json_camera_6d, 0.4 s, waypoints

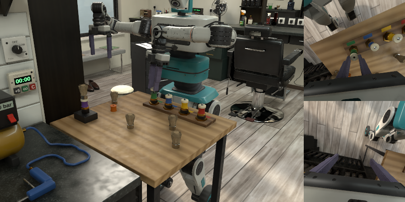R -296 -272 1653, 0 93 37, 80 23 -56, 128. L 7 -66 1358, -13 95 28, 57 30 -76, 32. Base. Camera 542, 0 -93 -37
{"right": {"position": [-0.296, -0.272, 1.653], "rotation": [0.606, -0.293, 0.740, 0.796, 0.227, -0.562], "gripper": 0.128}, "left": {"position": [0.007, -0.066, 1.358], "rotation": [0.810, -0.059, 0.584, 0.572, 0.303, -0.762], "gripper": 0.032}, "base": [0.000, 0.000, 0.000]}

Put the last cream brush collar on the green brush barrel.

{"right": {"position": [-0.296, -0.272, 1.653], "rotation": [0.606, -0.294, 0.740, 0.796, 0.227, -0.562], "gripper": 0.128}, "left": {"position": [0.006, -0.062, 1.359], "rotation": [0.810, -0.058, 0.584, 0.571, 0.304, -0.763], "gripper": 0.000}, "base": [0.000, 0.000, 0.000]}
